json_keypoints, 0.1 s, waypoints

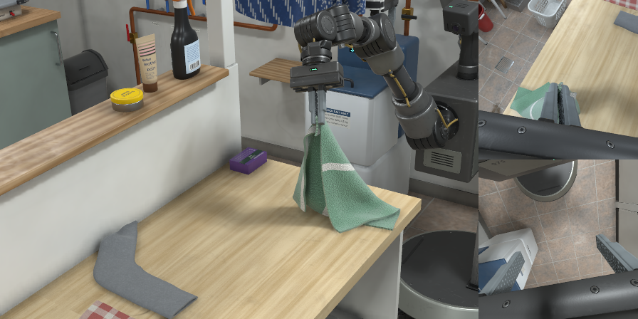R 313 51 207, 0 0 -100, 0 100 0, 110. L 106 844 244, -33 53 -78, 94 29 -20, 5. Camera -604 2133 879, 52 -73 -44, -82 -57 -4
{"right": {"points": [312.5, 51.2, 326.8, 312.6, -13.9, 206.9, 312.5, 116.1, 206.8]}, "left": {"points": [145.9, 780.4, 338.3, 117.9, 847.4, 242.0, 94.9, 840.4, 246.9]}}

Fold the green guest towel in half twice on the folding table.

{"right": {"points": [312.4, 50.8, 326.9, 312.5, -14.3, 207.0, 312.4, 115.7, 206.9]}, "left": {"points": [146.1, 780.9, 337.8, 115.5, 847.0, 242.0, 96.8, 841.2, 246.0]}}
